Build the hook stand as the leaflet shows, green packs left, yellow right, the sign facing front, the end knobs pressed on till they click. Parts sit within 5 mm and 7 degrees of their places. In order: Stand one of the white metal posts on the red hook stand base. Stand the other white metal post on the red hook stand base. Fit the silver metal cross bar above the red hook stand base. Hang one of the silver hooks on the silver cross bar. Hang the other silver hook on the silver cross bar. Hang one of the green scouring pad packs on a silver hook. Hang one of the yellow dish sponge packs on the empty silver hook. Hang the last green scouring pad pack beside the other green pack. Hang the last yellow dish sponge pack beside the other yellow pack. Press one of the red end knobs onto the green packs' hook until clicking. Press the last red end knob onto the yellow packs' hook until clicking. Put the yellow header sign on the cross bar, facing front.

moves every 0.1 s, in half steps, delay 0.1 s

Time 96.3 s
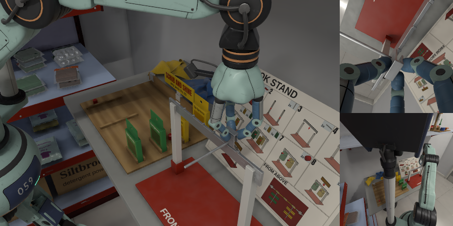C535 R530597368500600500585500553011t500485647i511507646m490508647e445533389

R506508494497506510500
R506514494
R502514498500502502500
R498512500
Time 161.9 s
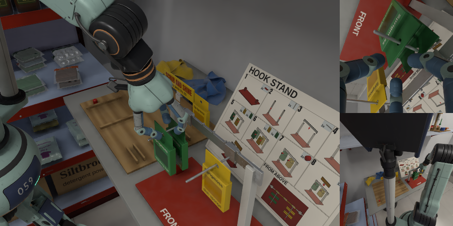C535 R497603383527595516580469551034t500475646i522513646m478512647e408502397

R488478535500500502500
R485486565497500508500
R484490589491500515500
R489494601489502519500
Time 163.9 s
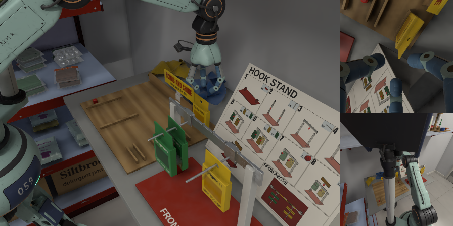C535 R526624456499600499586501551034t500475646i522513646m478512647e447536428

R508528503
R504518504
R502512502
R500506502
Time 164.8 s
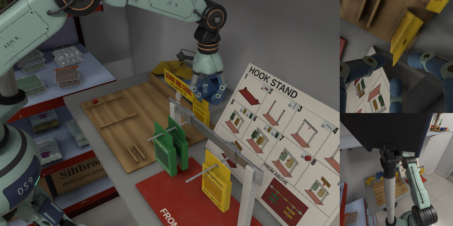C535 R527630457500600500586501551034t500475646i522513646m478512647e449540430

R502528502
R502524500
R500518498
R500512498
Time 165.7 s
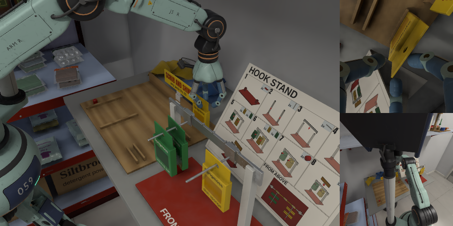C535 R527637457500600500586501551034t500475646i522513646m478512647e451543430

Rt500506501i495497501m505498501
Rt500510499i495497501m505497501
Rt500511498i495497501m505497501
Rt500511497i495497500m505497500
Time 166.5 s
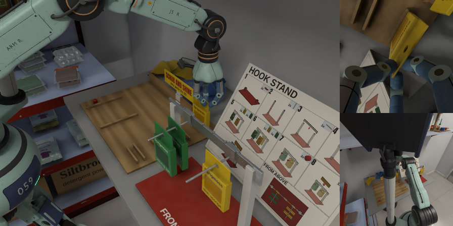C535 R527637457500600500586500551007t500492646i512507648m489508649e451543430

Rt500511494i495495498m504495498
Rt500511493i497495498m502495498
Rt500512493i498495499m501495499
Rt500512492i499495499
R500498502
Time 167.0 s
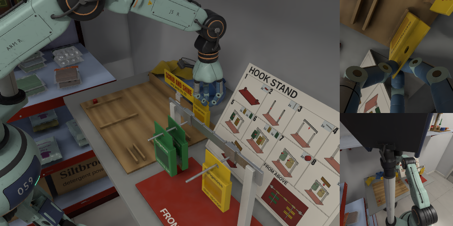C535 R527637457500600500586500551004t500494645i510508649m490508649e451543430

R498496502
R498494500
R500490500
R500488500
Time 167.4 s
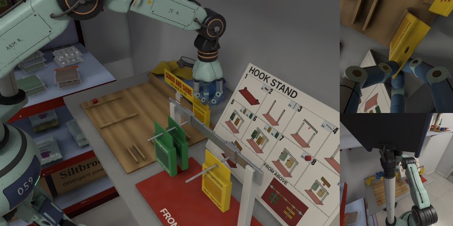C535 R527636457500600500586500551004t500495645i510508649m491508649e451542430

R500486500
R500484500
R500482500
R500480500
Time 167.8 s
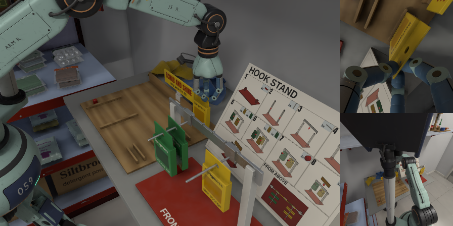C535 R527633457500600500586500551004t500495645i510508649m491508649e450541430

R500480500
R500482500
R500486500
R500490500
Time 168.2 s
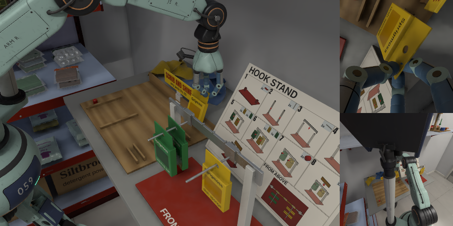C535 R527628457500600500586500551004t500496644i510509649m491509649e449540430

hold
hold
hold
R488490495
R471480486502500498500
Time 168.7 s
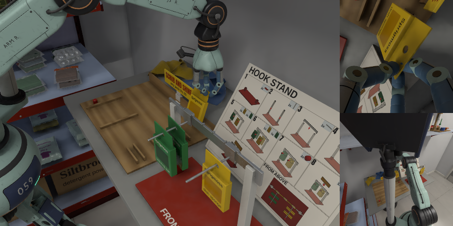C535 R527628457500600500586500551004t500496644i510509649m491509649e449539430

R446472472507500491500
R425470459511500485500
R412472452513500481500
R410478450513498481500
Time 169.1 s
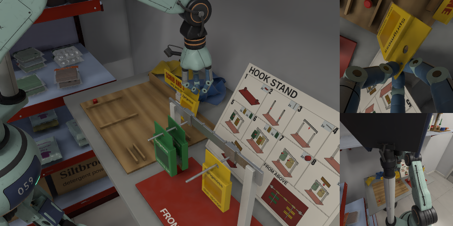C535 R517623452506600504586492551004t500496644i510509649m491509649e438524423

R412482448513498481500
R414484446513500481500
R416482444511500483500
R420482441509500487500
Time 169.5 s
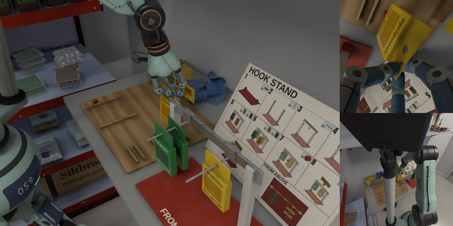C535 R498618441522596514583474550004t500496644i510509649m491509649e417506413

R425484437506500494500
R431486433
R433488434
R433488433500500502500
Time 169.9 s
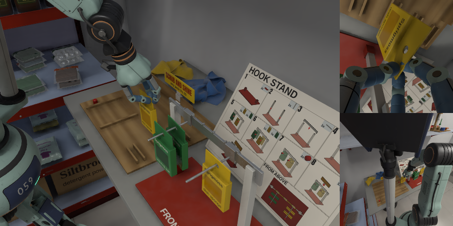C535 R482614427529594519580465549004t500496644i510509649m490509649e399499406

R443488426
R454490417
R469494408
R485496405
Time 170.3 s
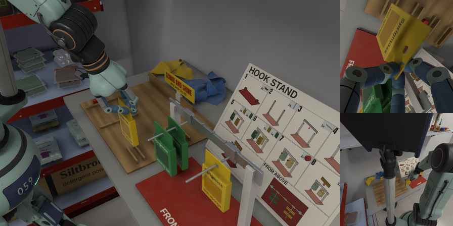C535 R470612411529594519580465548004t500496644i510509649m490509649e386496404

R503496406
R519496404
R536498407
R548502414
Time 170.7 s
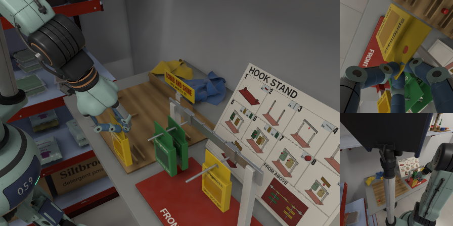C535 R470611388529594520580465548004t500496644i510509649m490509649e392497401

R553504420
R552504418
R548502418
R546500419
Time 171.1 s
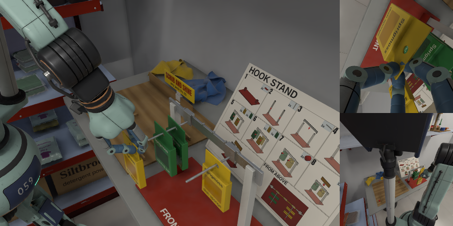C535 R480611372528594519581466549004t500496644i510509649m490509649e402500395

R548500416
R552500416
R557498420
R557498426
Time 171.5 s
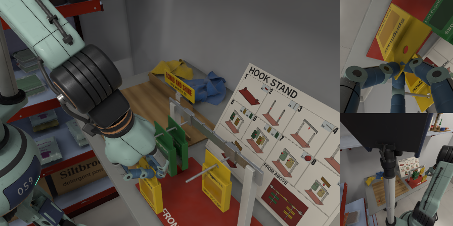C535 R492611352528594519581466549004t500497643i510509649m490509649e415509383

R553498450
R544500477
R536500495
R524500504
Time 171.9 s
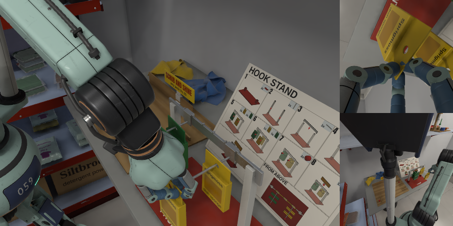C535 R503611343528594519581466548004t500497643i510509649m490509649e422515377

R514500505
R508500501
hold
hold
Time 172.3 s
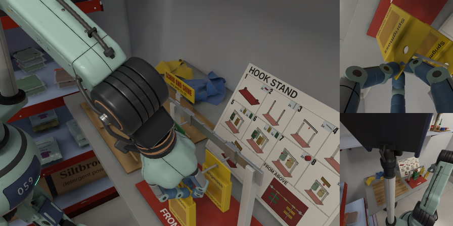C535 R506611344528594519581466549004t500497643i510509649m490509649e423516377

hold
R502498502
R504496502
R508498503
R510500505
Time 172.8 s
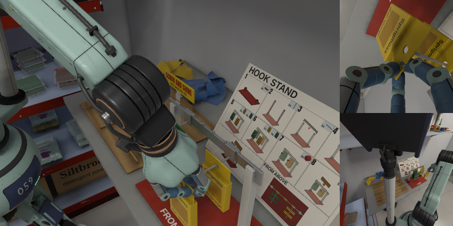C535 R507610344528594519581466549004t500497643i510509649m490509649e423516377

R511500507
R511498507
R513500507
R513500507
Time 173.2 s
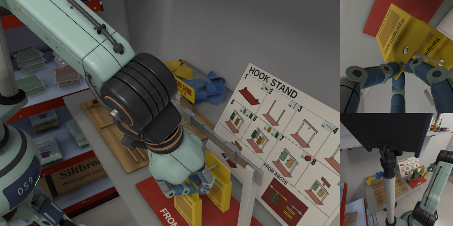C535 R509610346528594519581466549004t500497643i510509649m490509649e424517378

R515500509
R519498511
R521498513
R519500513
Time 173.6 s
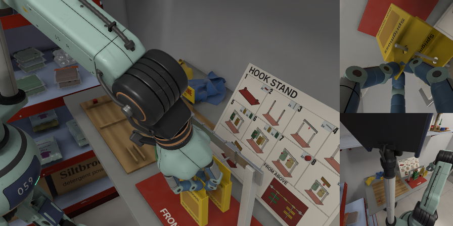C535 R513610348528594519581466549004t500497643i510509649m490509649e427518378

R519500511
R519500509
R515500509
R508500505
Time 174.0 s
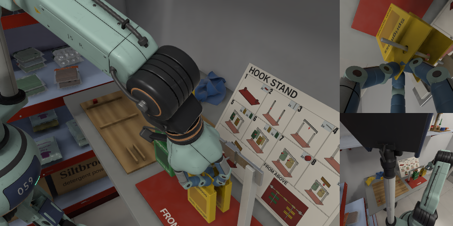C535 R517610350528594519581466549004t500497643i510509649m490509649e428519379

hold
R500500502
hold
hold
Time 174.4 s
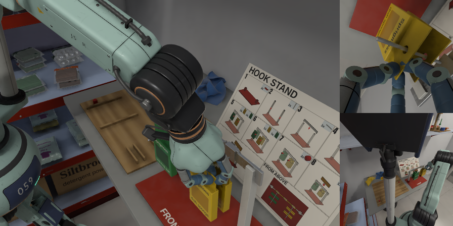C535 R517610351528594519581466549004t500497643i510509649m490509649e429520379

hold
Rt500494499i505503500m495503500
hold
Rt500494500
Rt500493500i505502500m495502500
Rt500490501i505501499m494501499
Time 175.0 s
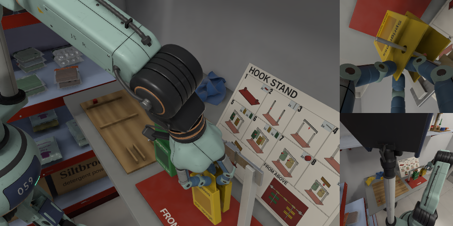C535 R517610351528594519581466549015t500490643i514511649m486512649e429520379

Rt500488503i505501499m494501499
Rt500488504i503500499m497500499
Ri502500499m499499499
hold
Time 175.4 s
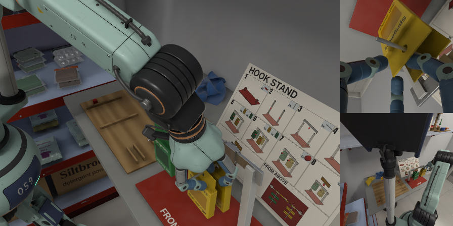C535 R517610351528594519581466549029t500478646i519512648m481512648e429520379

hold
hold
hold
hold
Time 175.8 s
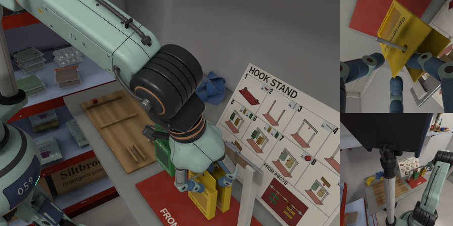C535 R517610351528594519581466549031t500474647i520512647m481511647e429520379

R502488500
R502476500
R500462500
R498456502500498500500
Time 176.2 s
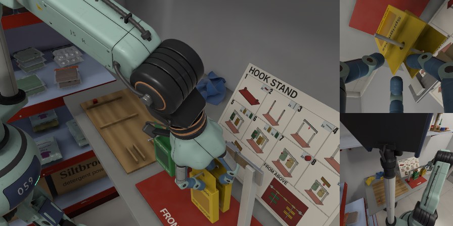C535 R518607351528594519581466548031t500474647i520512647m481511647e428519379

R493460515498492500500
R486474533498486500500
R480484554496478500500
R473486570494468498500
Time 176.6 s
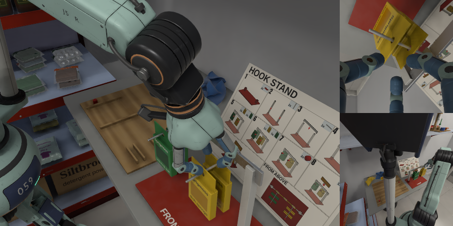C535 R516600354527594519578467553031t500474647i520512647m481511647e425516382

R471492574492464499500
R473496574492464501500
R473498574494464500500
R473498572494464500500
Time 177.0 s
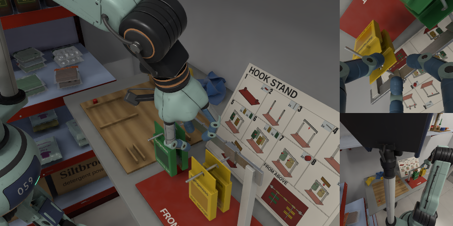C535 R510598370523595520562470573031t500474647i520512647m481511647e420510389

R473498572494464500500
R471500572494464500500
R469498574492464501500
R469496574492464501500
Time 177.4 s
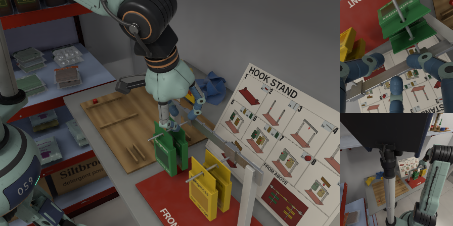C535 R503598387517596521537474589031t500474647i520512647m481511647e413505397

R471496576494464500500
R473498576494466500500
R473500576494466500500
R471502574494464500500
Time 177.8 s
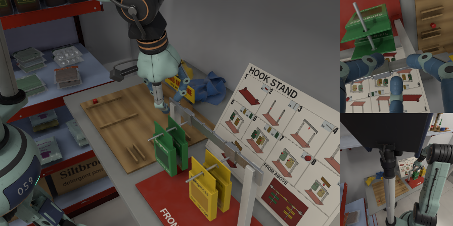C535 R496597404512597519512480597031t500474647i520512647m481511647e408502402

R469504574494464500500
R471506572494464500500
R477510570494464500500
R483518567492464501500
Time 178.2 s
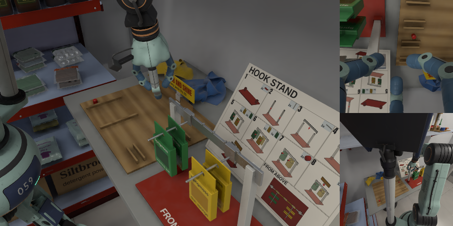C535 R490598420508598516485485598031t500474647i520512647m481511647e406501406

R496534558492466501500
R508548552494464500500
R513554543494464500500
R515558541494464500500
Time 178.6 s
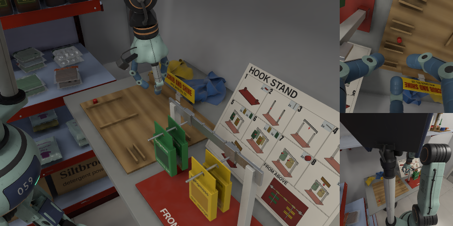C535 R489605431504599512463490592031t500474647i520512647m481511647e410503409

R515558543494466498500
R515558545494466498500
R513560545494464498500
R513566543494464498500
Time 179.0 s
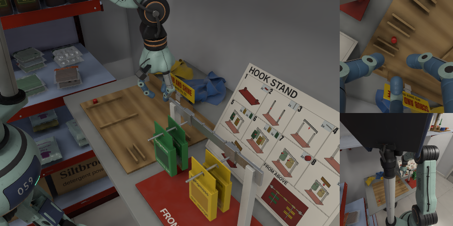C535 R492617440501600508440495580031t500474647i520512647m481511647e420508415

R516578533494464498500
R517592521494466498500
R513596515494468498500
R511596513494472498500
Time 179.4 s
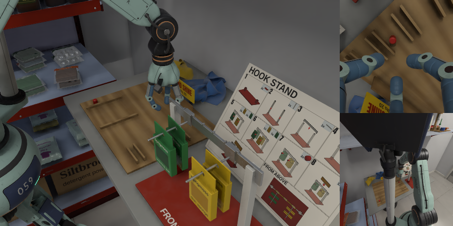C535 R495634447500600503421498561031t500474647i520512647m481511647e432517421

R505578508496482498500
R500562502
R500544498
R500532496
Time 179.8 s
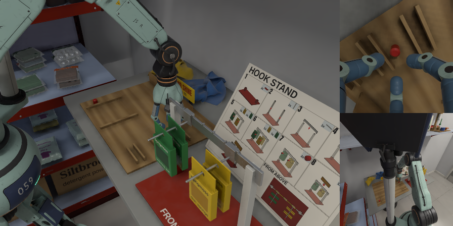C535 R496652449500600500413500549031t500474647i520512647m481511647e440527426

R500520498
R500512500500500500500
hold
hold
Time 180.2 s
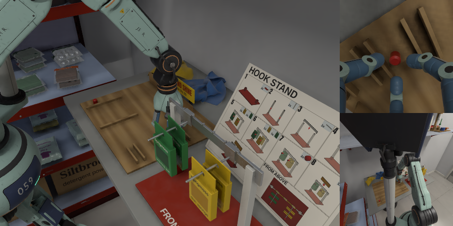C535 R497657449500600500413500549031t500474647i520512647m481511647e443530426

R500500498
hold
Rt500503500i494496500
hold
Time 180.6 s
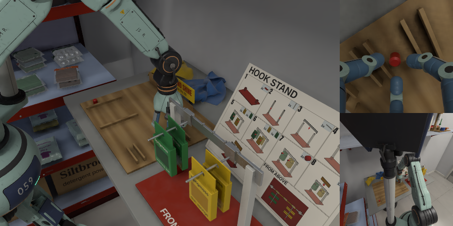C535 R497657448500600500413500549030t500474647i519511647m481511647e443530426

hold
Rt500501500
hold
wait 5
R498510500
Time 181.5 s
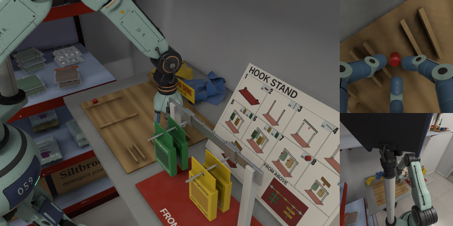C535 R497657448500600500413500549025t500477647i514508647m481511647e443530426

R496518500
R498520500
R502518500
R502514500
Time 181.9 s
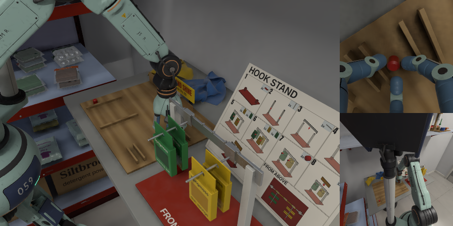C535 R496661448500600500413500549025t500477647i514508647m481511647e444532427

R502512502
hold
R500504500
hold
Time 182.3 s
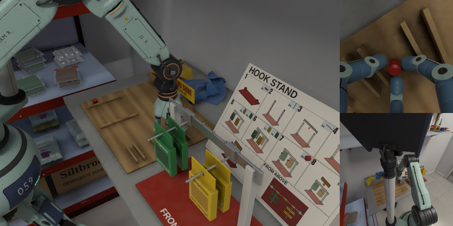C535 R496663449500600500413500549025t500477647i514508647m481511647e445533427

hold
hold
R498502502
R498506502
R498504502
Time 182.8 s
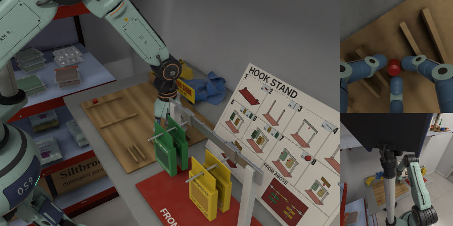C535 R496663449500600500413500549024t500477647i513508647m481511647e445533427

hold
Rm499500500
Ri500501500
Rt500509500m507496500
Ri495498500
Ri493496500
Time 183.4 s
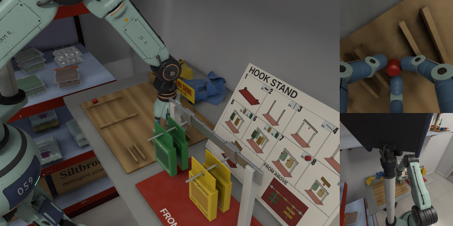C535 R496663449500600500413500549022t500479647i513507647m482511647e445533427

Rt500504499m504497499
Rt500505499i493496498m506496498
Rt500507498i493496496m509495496
Rt500509497i495496496m511494495
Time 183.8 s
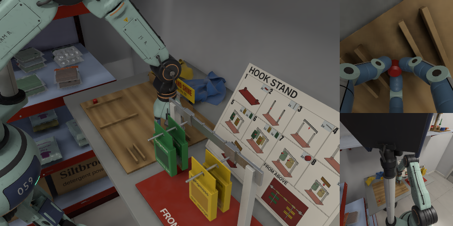C535 R496663449500600500413500549014t500484647i510506648m485508648e445533427

Rt500511496i497497497m513493494
Rt500512494i498497497m514492492
Ri498497497m514491492
hold
